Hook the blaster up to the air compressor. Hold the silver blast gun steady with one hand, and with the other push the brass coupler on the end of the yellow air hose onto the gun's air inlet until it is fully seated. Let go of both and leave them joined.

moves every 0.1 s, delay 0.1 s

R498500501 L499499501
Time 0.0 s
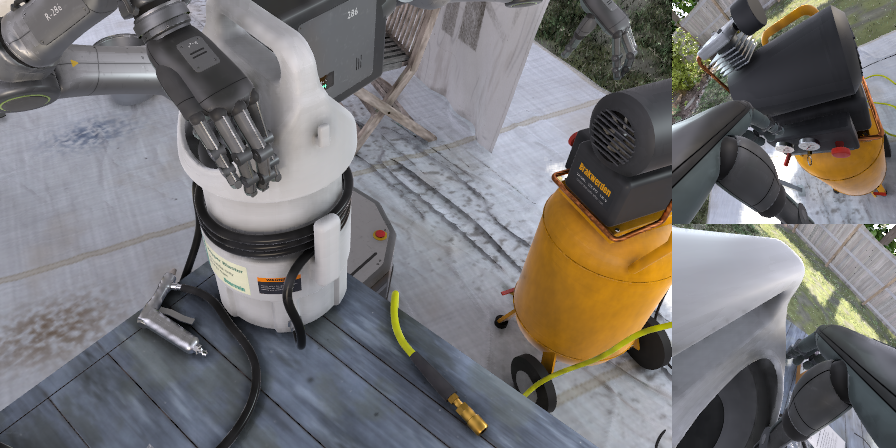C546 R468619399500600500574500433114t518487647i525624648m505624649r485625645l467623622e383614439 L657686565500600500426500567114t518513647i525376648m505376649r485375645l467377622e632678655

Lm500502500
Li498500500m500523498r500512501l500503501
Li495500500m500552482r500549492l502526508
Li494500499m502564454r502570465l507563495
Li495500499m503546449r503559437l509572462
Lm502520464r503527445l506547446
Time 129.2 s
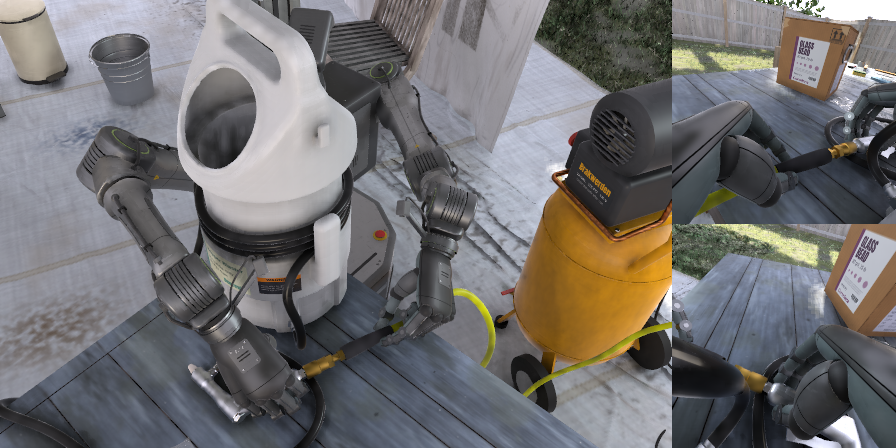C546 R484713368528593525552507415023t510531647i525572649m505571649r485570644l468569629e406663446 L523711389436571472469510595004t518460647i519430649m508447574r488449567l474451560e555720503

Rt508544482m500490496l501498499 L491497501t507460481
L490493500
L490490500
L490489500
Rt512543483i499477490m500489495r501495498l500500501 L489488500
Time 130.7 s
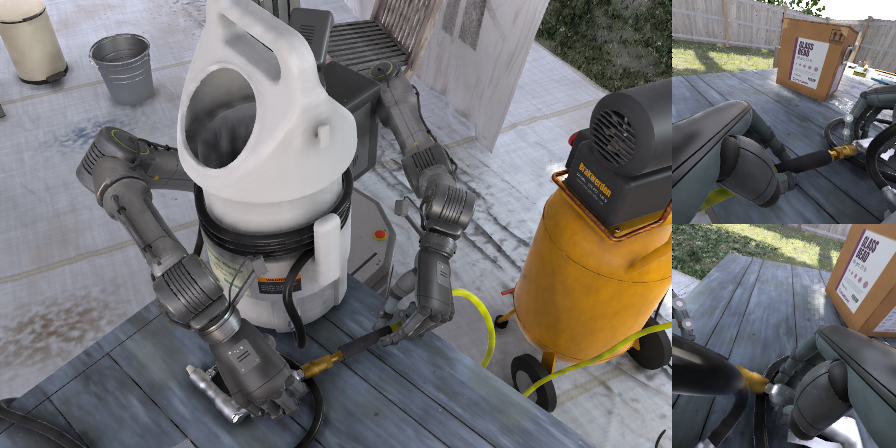C546 R484713368528593525552507415023t509530647i524571649m504571648r485570644l467569629e405664446 L522710388436571472469510595004t517460647i519430649m508447574r488449567l474451560e554718503

L490503501
L490497501
L489492501
L489490501
L489492501
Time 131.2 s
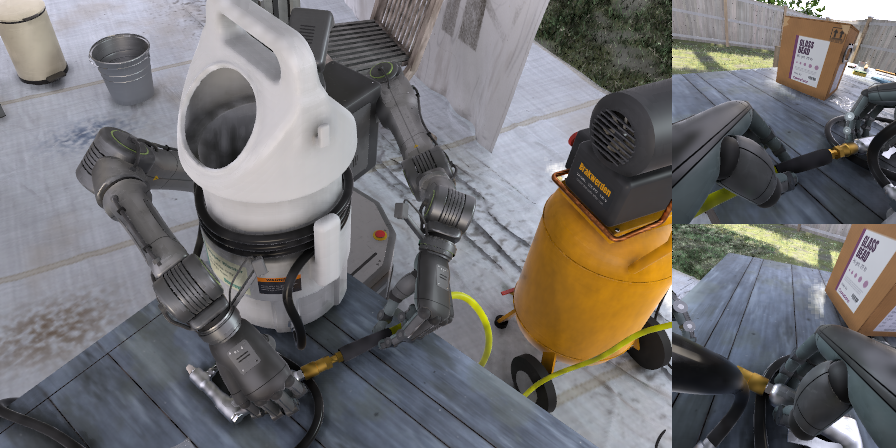C546 R484713368528593525552507415023t509530647i524571649m504571648r485570644l467569629e405664446 L522711388436571472469510595004t517460647i519430649m508447574r488449567l474451560e554719503

hold
L489497501
hold
hold
L489498501
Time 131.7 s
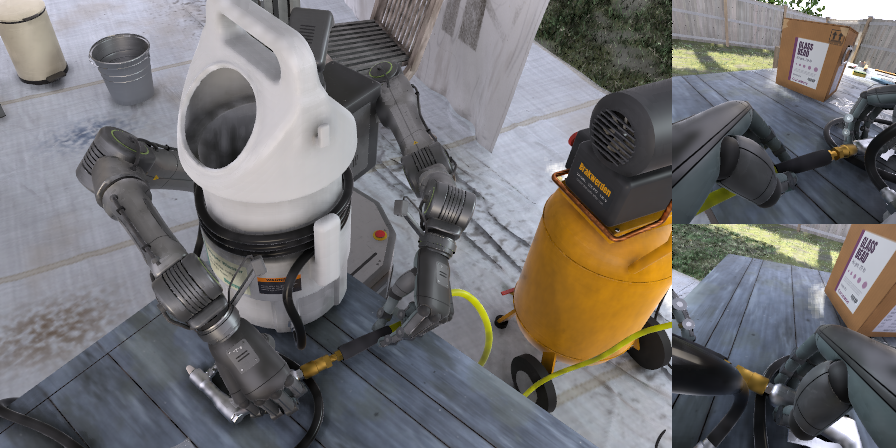C546 R484712367529593525552507415023t509530647i524571649m504571648r485570644l467569629e405664446 L522709388436571472469509595004t517460647i519430649m508447574r488449567l474451560e554717503

L489495500
L488493500
L489496501
L489501501
L489507501
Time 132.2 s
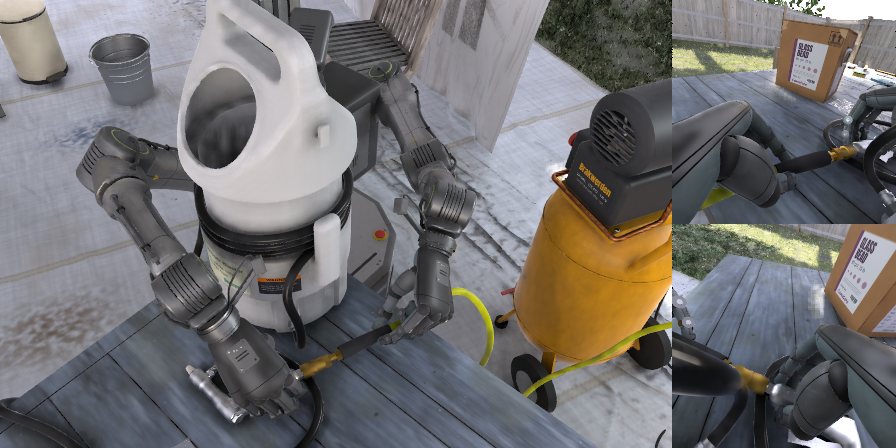C546 R483712367529593525552507415023t509530647i524571649m504571648r485570644l467569629e405664446 L521708388436571472469509595004t517460647i519430649m508447574r488449567l474451560e553715503

L489508501
L489504502
L488497501
L488492501
L487491501
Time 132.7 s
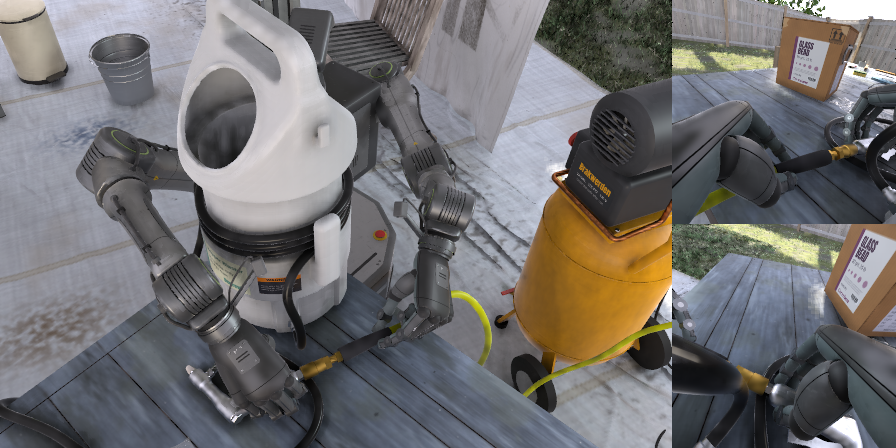C546 R484713367528593525552507415023t509530647i524571649m504571648r485570644l467569629e405664446 L522710388436571472469510595004t516460647i519430649m508447574r488449567l474451560e554717503

L488495501
L488500501
L489504501
L489505501
L489502501
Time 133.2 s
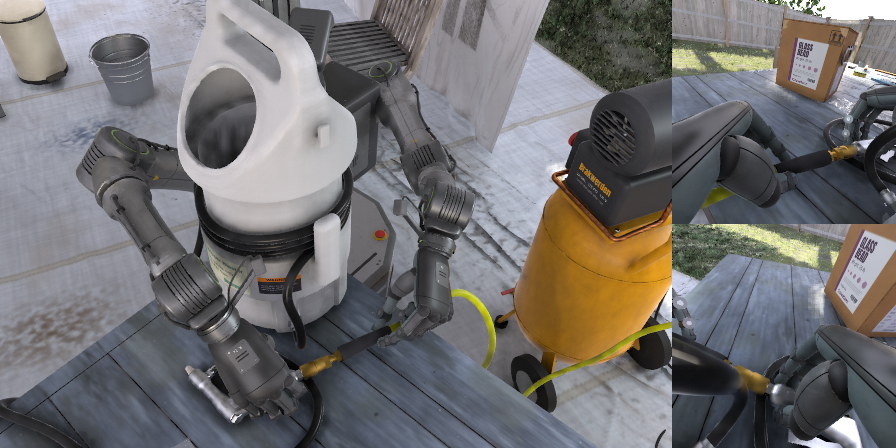C546 R483712367528593525552507415023t509530647i524571649m504571648r485570644l467569629e405664446 L521709388436571472469509595004t516460647i519430649m508447574r488449567l474451560e553715503

L488498501
hold
hold
L488498501
hold
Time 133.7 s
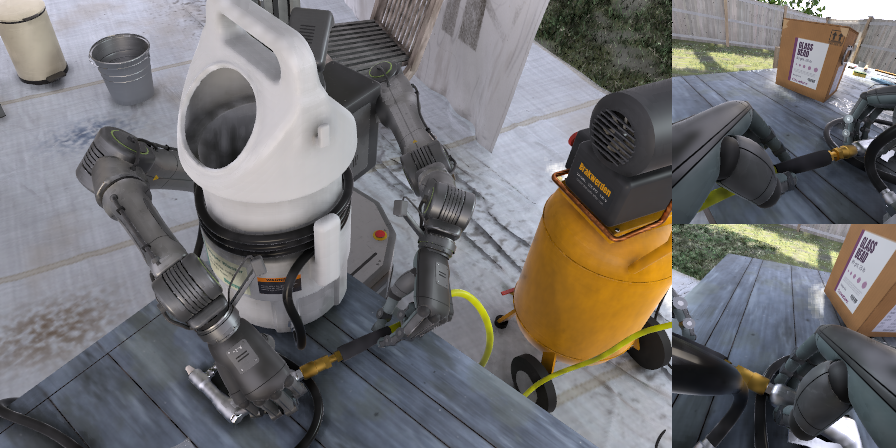C546 R483712367528593525552507415023t509530647i524571649m504571648r485570644l467569629e405664446 L521709388436571472469509595004t516460647i519430649m508447574r488449567l474451560e553716503

hold
hold
hold
hold
hold
